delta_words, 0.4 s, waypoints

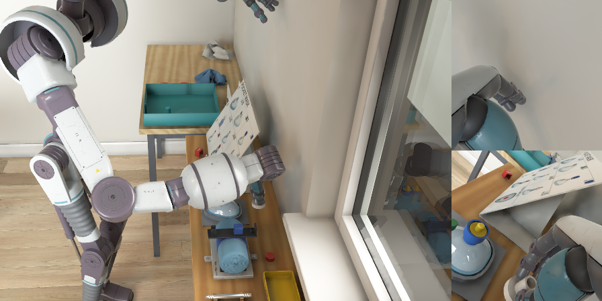R 147 1027 1318, 13 99 4, -11 -3 99, 11, tips 22 43 152, 34 75 154, 9 75 154. L 154 494 1610, 79 57 -22, -29 4 -96, 119, tips 21 13 152, 30 -130 154, 6 -130 154. Camera 1131, 2 54 84, 100 -4 0

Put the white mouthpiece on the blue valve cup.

R left 75 up 45 away 23 ccw 20 tipleft 1 close 11t501515495i499493497m500493497 L right 0
